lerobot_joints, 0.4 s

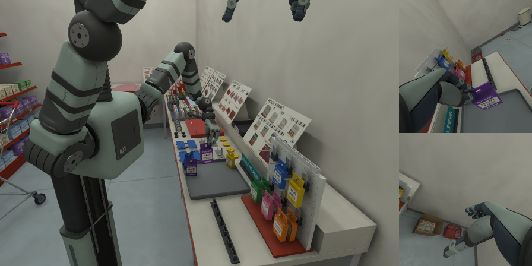R joints 154 -2 0 24 29 -93 -27, 525 -210 1554, 0 0 -100, 100 0 0, 81, tips 13 -10 103, 18 89 104, 3 89 105, -11 90 102. L joints 154 37 -60 119 -55 -33 -79, 309 378 1062, -5 -27 -96, -76 64 -14, 0, tips 12 -32 104, 20 -41 105, 5 -44 105, -8 -35 49. Torso joints 841. Base. Camera 545 -596 1523, -26 89 -38, 96 28 0
{"right_j1.pos": 154.1, "right_j2.pos": -2.4, "right_j3.pos": -0.5, "right_j4.pos": 24.3, "right_j5.pos": 28.9, "right_j6.pos": -93.1, "right_j7.pos": -27.0, "right_grip.pos": 100, "right_thumb_x.pos": 12.5, "right_thumb_y.pos": -10.3, "right_thumb_z.pos": 103.3, "right_index_x.pos": 17.8, "right_index_y.pos": 89.0, "right_index_z.pos": 104.3, "right_middle_x.pos": 3.3, "right_middle_y.pos": 89.5, "right_middle_z.pos": 105.3, "right_ring_x.pos": -10.6, "right_ring_y.pos": 89.9, "right_ring_z.pos": 102.2, "left_j1.pos": 154.4, "left_j2.pos": 37.5, "left_j3.pos": -60.0, "left_j4.pos": 119.0, "left_j5.pos": -54.8, "left_j6.pos": -33.1, "left_j7.pos": -78.9, "left_grip.pos": 0, "left_thumb_x.pos": 12.1, "left_thumb_y.pos": -31.6, "left_thumb_z.pos": 104.4, "left_index_x.pos": 19.9, "left_index_y.pos": -40.7, "left_index_z.pos": 105.0, "left_middle_x.pos": 4.9, "left_middle_y.pos": -44.5, "left_middle_z.pos": 105.1, "left_ring_x.pos": -8.3, "left_ring_y.pos": -35.2, "left_ring_z.pos": 48.7, "t1.pos": 840.7, "forward.pos": 0.0, "left.pos": 0.0, "turn_left.pos": 0.0}

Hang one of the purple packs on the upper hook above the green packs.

{"right_j1.pos": 154.0, "right_j2.pos": -2.4, "right_j3.pos": -0.6, "right_j4.pos": 24.0, "right_j5.pos": 28.7, "right_j6.pos": -93.4, "right_j7.pos": -26.8, "right_grip.pos": 100, "right_thumb_x.pos": 12.5, "right_thumb_y.pos": -10.2, "right_thumb_z.pos": 103.3, "right_index_x.pos": 17.8, "right_index_y.pos": 89.0, "right_index_z.pos": 104.3, "right_middle_x.pos": 3.3, "right_middle_y.pos": 89.5, "right_middle_z.pos": 105.3, "right_ring_x.pos": -10.6, "right_ring_y.pos": 89.9, "right_ring_z.pos": 102.2, "left_j1.pos": 153.7, "left_j2.pos": 25.5, "left_j3.pos": -56.8, "left_j4.pos": 129.3, "left_j5.pos": -56.4, "left_j6.pos": -9.1, "left_j7.pos": -57.7, "left_grip.pos": 0, "left_thumb_x.pos": 13.5, "left_thumb_y.pos": -39.3, "left_thumb_z.pos": 102.2, "left_index_x.pos": 19.5, "left_index_y.pos": -39.1, "left_index_z.pos": 104.4, "left_middle_x.pos": 4.8, "left_middle_y.pos": -42.3, "left_middle_z.pos": 104.0, "left_ring_x.pos": -8.3, "left_ring_y.pos": -35.1, "left_ring_z.pos": 48.5, "t1.pos": 840.2, "forward.pos": 0.1, "left.pos": 0.0, "turn_left.pos": 0.0}
